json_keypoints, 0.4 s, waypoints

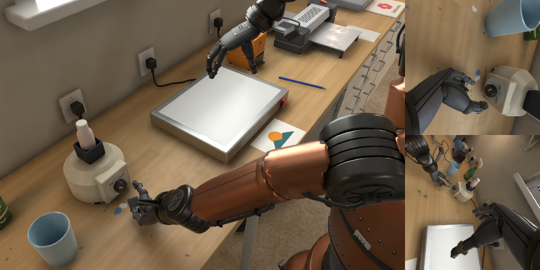R 425 -268 256, 0 0 -100, 100 0 0, 81, tips 13 -10 103, 18 89 104, 3 89 105, -11 90 102. L 675 -105 54, 44 -89 -12, -24 -24 94, 30, tips 13 -10 105, 13 -69 105, 5 -37 63, -8 -34 56. Camera 586 385 682, -10 -72 -68, -99 14 0
{"right": {"points": [425.0, -268.2, 376.5, 374.6, -268.2, 256.5, 475.2, -268.2, 256.5], "thumb": [12.5, -10.3, 103.3], "index": [17.8, 89.0, 104.3], "middle": [3.3, 89.5, 105.3], "ring": [-10.6, 89.9, 102.2]}, "left": {"points": [622.6, 2.1, 67.8, 669.3, -110.9, 77.1, 681.2, -98.7, 30.1], "thumb": [12.8, -10.2, 104.6], "index": [13.0, -68.9, 105.4], "middle": [5.4, -36.7, 62.9], "ring": [-8.5, -33.9, 55.9]}}

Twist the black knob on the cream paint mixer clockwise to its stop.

{"right": {"points": [424.9, -268.3, 376.5, 374.5, -268.2, 256.5, 475.1, -268.2, 256.4]}, "left": {"points": [653.3, -30.0, 60.6, 700.0, -143.0, 69.8, 711.9, -130.8, 22.8], "thumb": [12.8, -10.0, 104.6], "index": [13.1, -69.1, 105.4], "middle": [5.4, -36.7, 63.0], "ring": [-7.7, -33.9, 55.3]}}
